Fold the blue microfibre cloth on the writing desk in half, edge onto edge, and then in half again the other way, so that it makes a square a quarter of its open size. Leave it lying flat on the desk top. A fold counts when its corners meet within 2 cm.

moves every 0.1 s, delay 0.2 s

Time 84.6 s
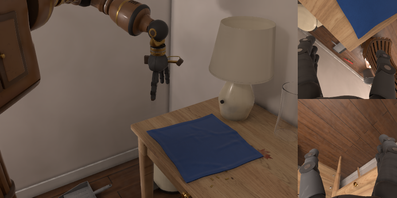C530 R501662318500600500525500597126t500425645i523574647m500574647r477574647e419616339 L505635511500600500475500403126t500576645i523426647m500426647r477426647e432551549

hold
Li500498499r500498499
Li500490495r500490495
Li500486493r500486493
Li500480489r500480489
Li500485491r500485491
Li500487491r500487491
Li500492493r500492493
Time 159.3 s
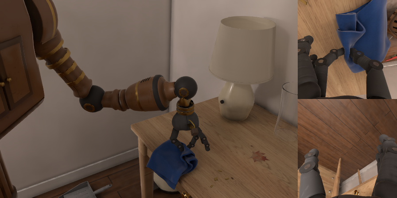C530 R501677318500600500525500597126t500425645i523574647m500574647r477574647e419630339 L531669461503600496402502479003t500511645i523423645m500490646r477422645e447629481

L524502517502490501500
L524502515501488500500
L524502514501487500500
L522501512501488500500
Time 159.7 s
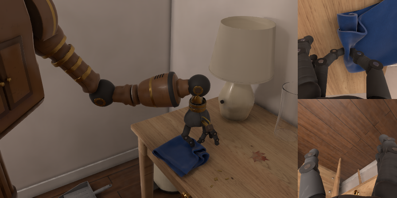C530 R501677318500600500525500597126t500425645i523574647m500574647r477574647e419630339 L541670469501600499407500464003t500511645i523423645m500490646r477422645e457624482

L518501509501490500500
L514501506501492500500
L510500504500494500500
L505499502500497499500
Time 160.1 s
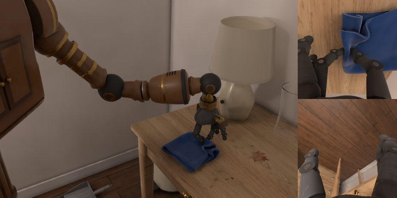C530 R501677318500600500525500597126t500425645i523574647m500574647r477574647e419630339 L549671473500600500413500450003t500511644i523423645m500490646r477422645e464619481

L501499501
hold
hold
hold
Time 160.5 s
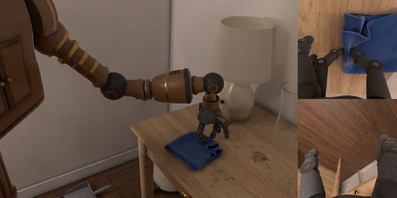C530 R501677318500600500525500597126t500425645i523574647m500574647r477574647e419630339 L551671474501600500415500448003t500511644i523423645m500490646r477422645e465618481

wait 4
Lt500489495i500497499m500518491r500497498
Lt500503499i500487493m500501497r500488493
Lt500517500i500484491m500484500r500482489
Lt500520500i500482489m500480500r500483489
Lt500520501i500485489m500480501r500488491
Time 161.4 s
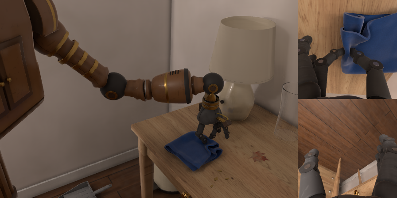C530 R501677318500600500525500597126t500425645i523574647m500574647r477574647e419630339 L551671474501600500415500448007t500513644i523415642m500489646r477415641e465618481

Lt500511500m500490500r500491493
Lt500504500r500495496
Li500496497
L500494501
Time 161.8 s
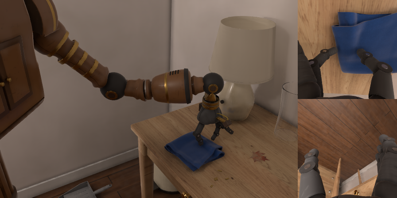C530 R501677318500600500525500597126t500425645i523574647m500574647r477574647e419630339 L551671474501600500415501448045t500532645i523400632m500469646r477398630e465618481

L502485501499500499500i500498498
L502474501498500497500
L500466501497500496500
L495464499496500496500
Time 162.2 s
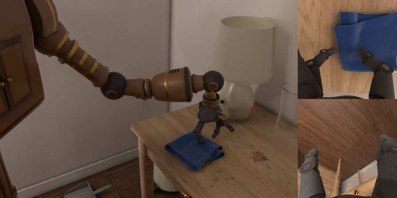C530 R501677318500600500525500597126t500425645i523574647m500574647r477574647e419630339 L551667474502600499415501448046t500532645i523397629m500469646r477398629e465617482

L490465496496500495500
L485470493497500495500
L482475491497500496500
L483481491497500498500
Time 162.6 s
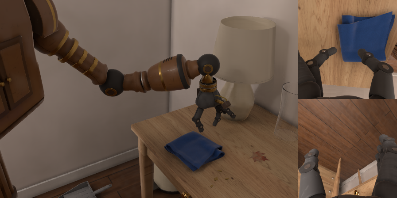C530 R501677318500600500525500597126t500425645i523574647m500574647r477574647e419630339 L549651473510599494415505448046t500532645i523398629m500469646r477398629e461619489

L487487493498500499500
L492493496499500499500
L497497499499500500500
hold
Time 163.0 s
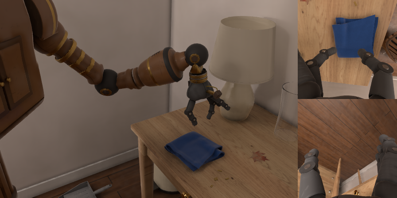C530 R501677318500600500525500597126t500425645i523574647m500574647r477574647e419630339 L542644469514599491415507447046t500532645i523398629m500469646r477398629e457620492

hold
hold
hold
hold
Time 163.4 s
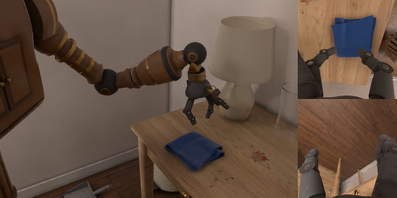C530 R501677318500600500525500597126t500425645i523574647m500574647r477574647e419630339 L542643469514599490415507447046t500532645i523398629m500469646r477398629e457620493

hold
hold
hold
hold
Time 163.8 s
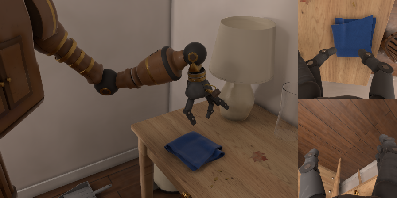C530 R501677318500600500525500597126t500425645i523574647m500574647r477574647e419630339 L542643469514599490415507447046t500532645i523398629m500469646r477398629e457620493

hold
hold
hold
hold
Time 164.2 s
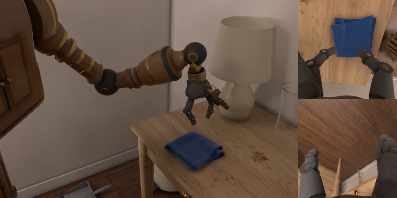C530 R501677318500600500525500597126t500425645i523574647m500574647r477574647e419630339 L542644469514599490415507447046t500532645i523398629m500469646r477398629e457620493

done
